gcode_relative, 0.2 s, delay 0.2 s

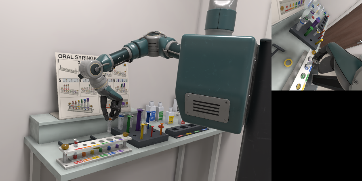R 462 -99 152, -9 4 -100, -30 -96 -1, 7, tips 15 35 125, 23 55 126, 6 58 126, -10 41 57, -22 41 52. Base. Camera -87 645 411, 50 -85 -15, -85 -52 10

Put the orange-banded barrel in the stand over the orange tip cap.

G91 G1 X6.8 Y40.5 Z-5.6 A0.0 B0.0 C0.0 S0.0
